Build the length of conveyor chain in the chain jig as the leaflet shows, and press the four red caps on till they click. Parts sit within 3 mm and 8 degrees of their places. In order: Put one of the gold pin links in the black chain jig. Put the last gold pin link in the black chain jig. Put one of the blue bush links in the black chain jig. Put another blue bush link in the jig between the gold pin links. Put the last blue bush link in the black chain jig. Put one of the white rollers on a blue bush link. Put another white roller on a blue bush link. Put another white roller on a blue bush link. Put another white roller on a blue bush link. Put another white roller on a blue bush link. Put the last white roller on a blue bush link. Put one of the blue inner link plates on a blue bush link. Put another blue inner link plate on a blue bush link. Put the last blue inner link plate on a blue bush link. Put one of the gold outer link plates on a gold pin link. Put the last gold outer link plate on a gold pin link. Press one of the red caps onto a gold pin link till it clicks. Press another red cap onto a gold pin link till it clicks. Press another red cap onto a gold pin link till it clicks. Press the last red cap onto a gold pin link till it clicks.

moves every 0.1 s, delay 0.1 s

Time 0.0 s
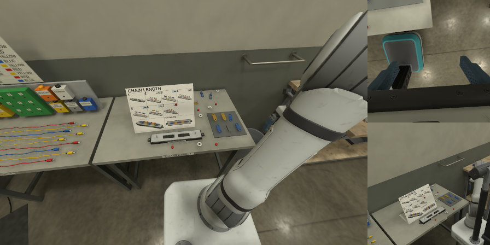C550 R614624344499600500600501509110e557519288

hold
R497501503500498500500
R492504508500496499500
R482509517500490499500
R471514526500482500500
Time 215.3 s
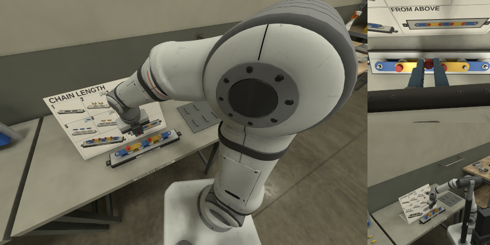C550 R449624329493599513588500548016e519517278

R498514494500503501500
R500507499
hold
hold
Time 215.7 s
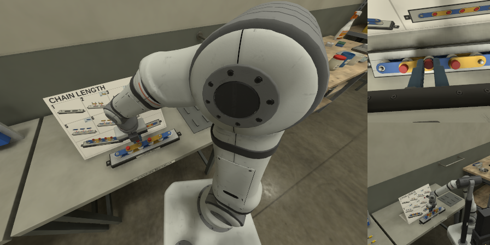C550 R448628327492599514589501546016e518518279

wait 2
R501500499
R502500496
R502501495
R502501495500500499500
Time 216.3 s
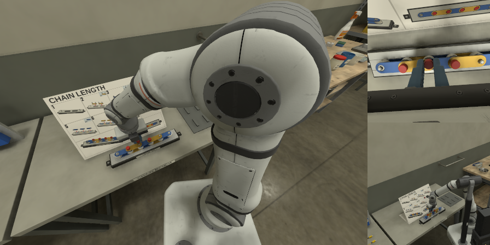C550 R449628326492599514589501546016e518517278

R502501495
R502503496
R501505498
R500506500
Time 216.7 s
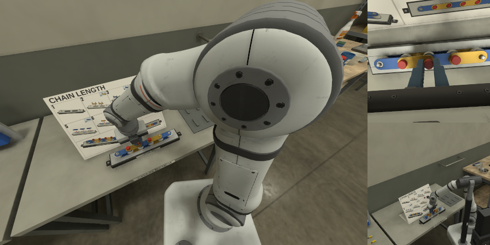C550 R449629325493599514589500546016e518517278

R500505500
R501503500
hold
hold
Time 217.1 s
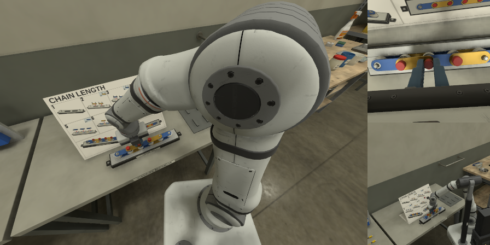C550 R449631325493599514589500546016e517518278

hold
R500501500
R500503500
R500504500
R500505500
hold
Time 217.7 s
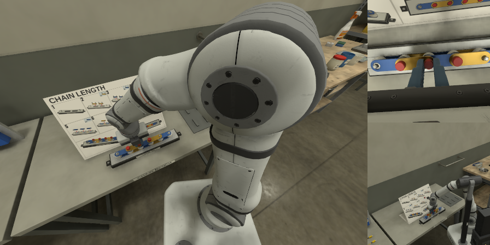C550 R449631325493599514589500545016e517518279

hold
R500502500
R500500500
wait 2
R500500500500500500510
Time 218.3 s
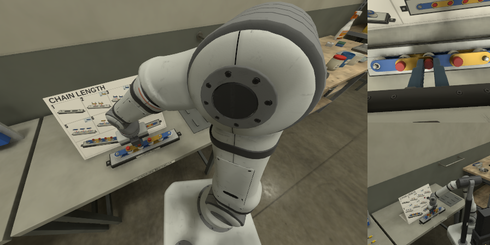C550 R449631325493599514589500546016e517518279

R500500500500500500509
hold
hold
hold
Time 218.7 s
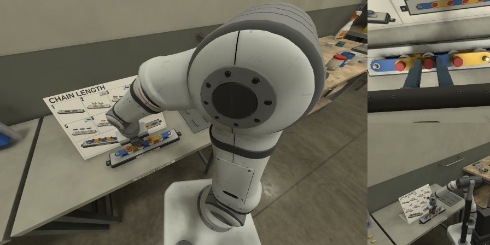C550 R449631325493599514589500546025e517518279

hold
R501492500
R502484502500500500509
R509479511499500500500
R517480523
R528486538498500499500
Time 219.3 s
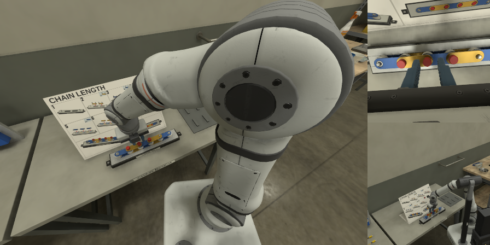C550 R452625328493599513589500546034e522517277

R536493548497499498500
R541499553496499497500
R542501554496499497500
R543502553497499497500
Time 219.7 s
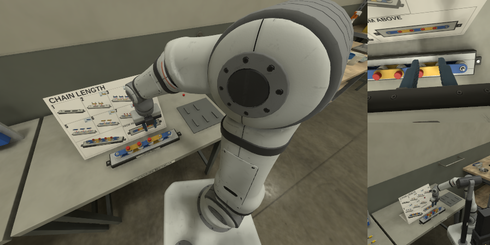C550 R468622349495600507588501547034e522517284

R544502553497499497500
R544502551497500497500
R541501551497500498500
R535502554497500498500
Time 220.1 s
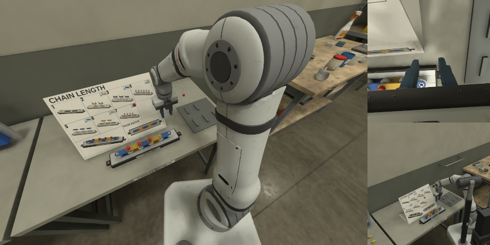C550 R485623370498600502588501547034e522520296

R529504559498500498500
R523507564499500498500
R518508565500501498500
R514508566
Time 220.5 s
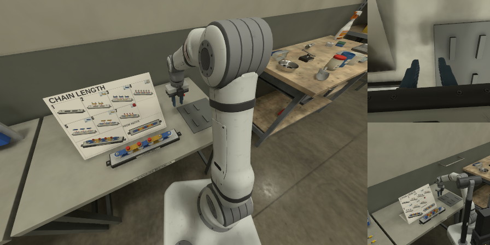C550 R495624395500600499588501547034e521528315

R511509566
R509511565501501500500
R508513561
R507515551
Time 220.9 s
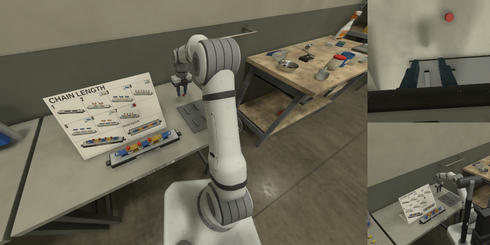C550 R499628421500600499589500546034e520543335

R505516539
R503515524
R501512512
R500507504
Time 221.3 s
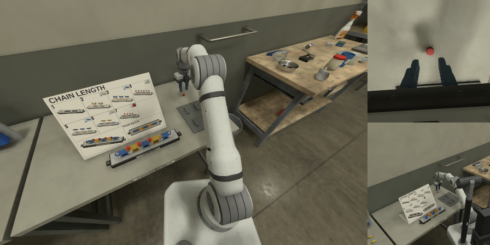C550 R501634433500600499589500546034e520554345

R499502501
hold
hold
hold
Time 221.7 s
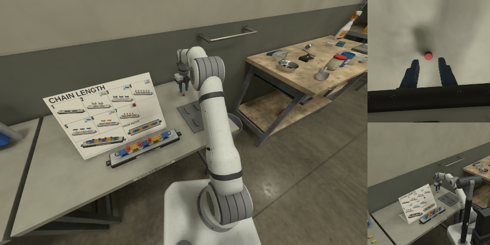C550 R501635433500600500589500546034e519554345

R500505500
R500511500499500500491
R500518500
R500521500
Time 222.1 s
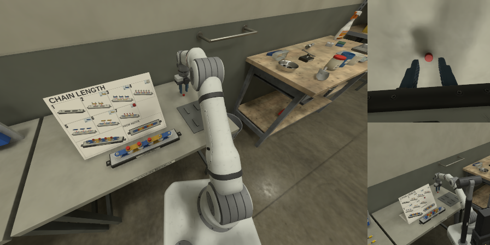C550 R501640433500600499589500546025e519556346

R500518500
R500511500
R500504500
hold
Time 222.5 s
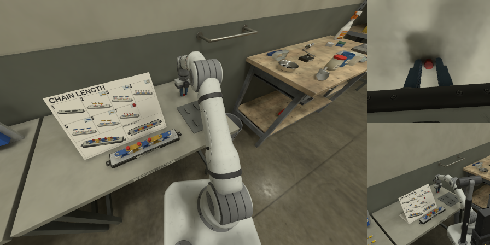C550 R501644433500600499589500546025e519557347

hold
R500500500500500500484
hold
hold
hold
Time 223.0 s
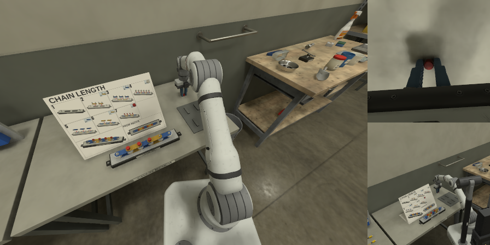C550 R501644433500600499589500546016e519557347

hold
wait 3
R500492500
R499484499
R499474496501500500500
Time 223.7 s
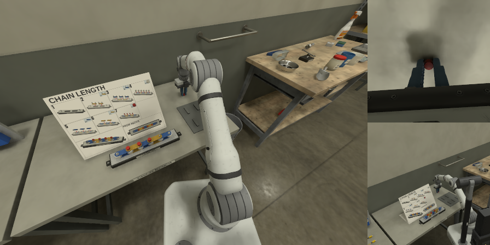C550 R500641433500600499589500546016e519556347

R498471490
R496474476
R492480461
R489487446
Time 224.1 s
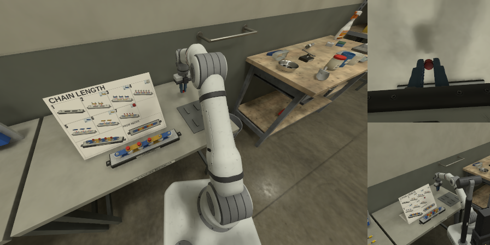C550 R498631422500600500589500546016e519546338

R488491438
R488494435
R488494435
R487494435
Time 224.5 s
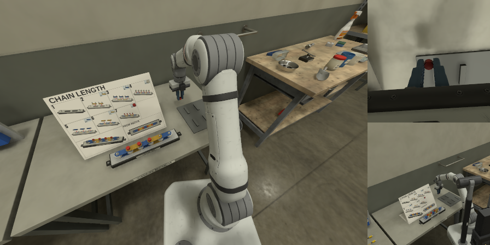C550 R493628395500600500589500546016e520531318

R486493435
R483492436
R479492437
R474492439
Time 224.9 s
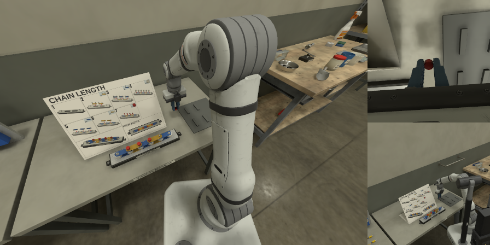C550 R487626372500600501589499546016e521521299

R471493441
R470495443
R471498446
R476502455
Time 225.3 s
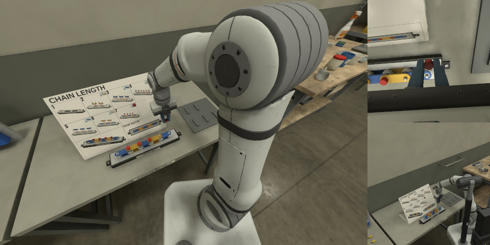C550 R476624349501600501589499546016e523518285

R481507465
R488510479
R493510490
R498507497
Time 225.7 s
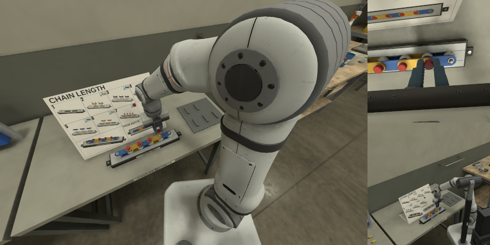C550 R471628339501600500589500546016e523517282

hold
hold
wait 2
R500500499
R501500497
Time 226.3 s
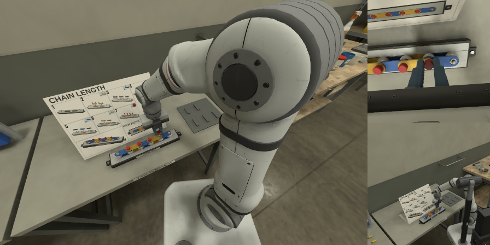C550 R471628338500600500589500546016e522517282

R502501495
R503501494
R503502495
R501504498
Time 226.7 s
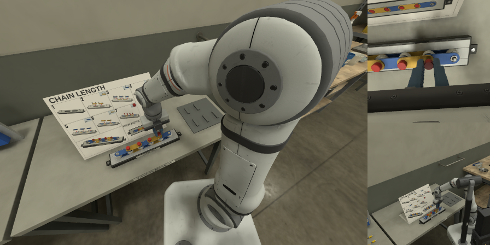C550 R472629336500600500589500546016e523517281

R500505500
R500506500
R500504500500500501500
hold
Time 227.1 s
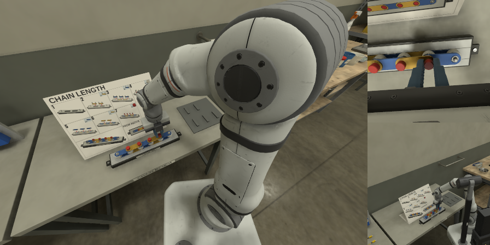C550 R472631336500600500589500546016e522517282

R500500500
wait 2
R500501500
R500503500
R500504500
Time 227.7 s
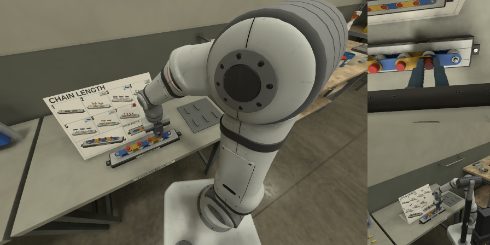C550 R472631336500600500589500546016e522517282

R500504500
hold
hold
R500502500
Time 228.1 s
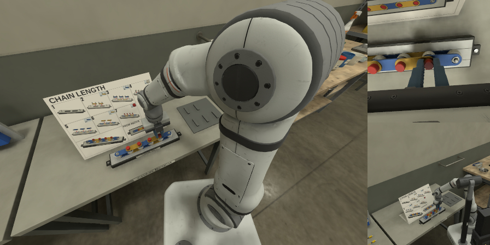C550 R472631336500600500589501546016e522517282

R500500500
R500499500
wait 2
R500499500500500500510
R500499500500500500509
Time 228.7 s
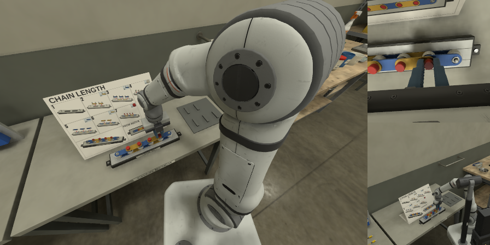C550 R472631336500600500589500546016e522517282

hold
hold
hold
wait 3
R500492500500500500540
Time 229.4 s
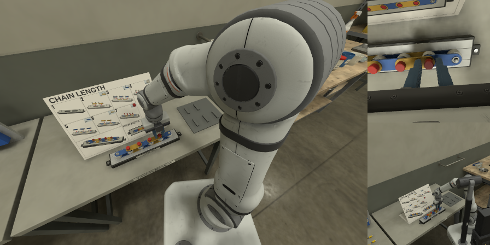C550 R472631336500600500589500546025e522517282

R500481500500500499540
R500463500500500499540
R500451500500500500536
R501450500
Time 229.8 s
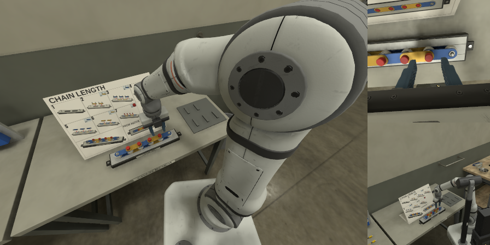C550 R472615336500600500589500546057e527516277

R501457500
R500469500
R500480500
R500491500
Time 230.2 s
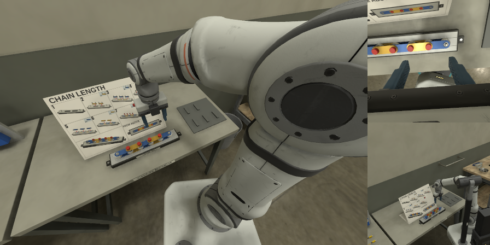C550 R472604336500600500589500546070e531515272

hold
hold
hold
hold
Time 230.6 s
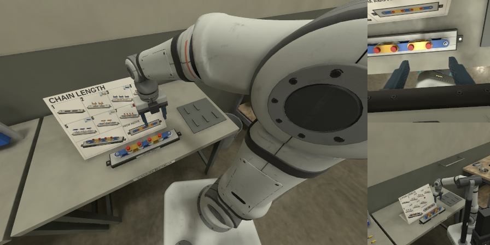C550 R472604336500600500589500546070e531515272

hold
hold
hold
hold
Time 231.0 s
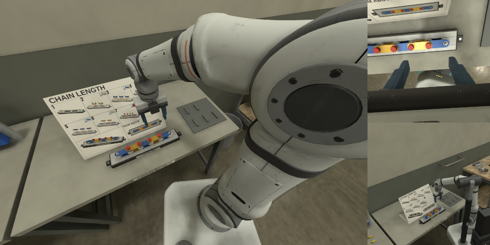C550 R472604336500600500589500546070e531515272

hold
hold
hold
hold
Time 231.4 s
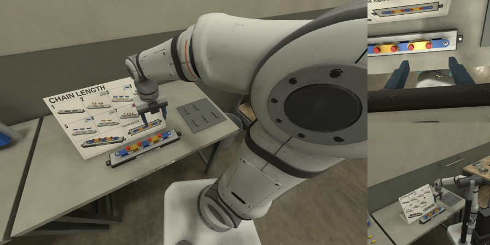C550 R472604336500600500589500546070e531515272

done
